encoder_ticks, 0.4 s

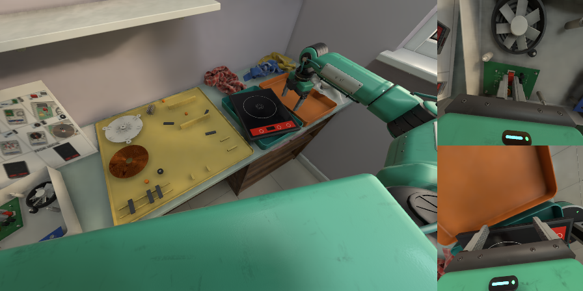R joints 68 61 -65 86 -101 94 108, 619 -469 886, 0 0 -100, -100 -7 0, 100. L joints 71 107 -91 106 -90 71 -58, 331 665 841, 0 1 -100, -85 -53 -1, 11. Torso joints 581. Base. Camera 123 -13 1359, 54 -11 -83, -20 -98 0
2819,2743,1309,3028,901,3121,3280,100,2861,3262,1018,3255,1019,2853,1385,11,581,0,0,2048

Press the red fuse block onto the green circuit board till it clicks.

2819,2743,1309,3028,901,3121,3280,100,2856,3258,1011,3253,1016,2841,1388,0,581,0,0,2048
